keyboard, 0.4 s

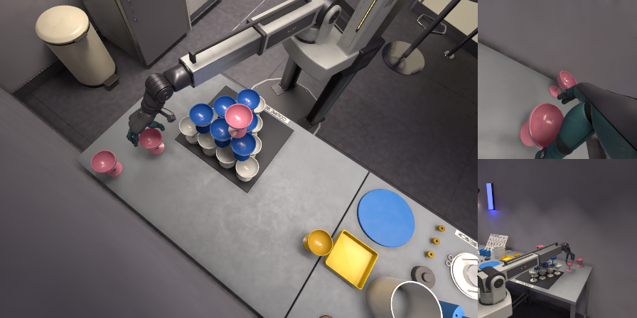R -302 859 404, 0 100 0, -84 0 -55, 93, tips 15 -10 122, 24 104 119, 6 105 123, -8 32 78, -18 32 70. Base. Camera 981, 5 94 34, 100 -5 0

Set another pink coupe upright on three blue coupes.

> f23 w1 x2 thumb 0 4 0 index 0 -3 1 middle 0 -4 0 ring -1 0 1 little 0 0 1
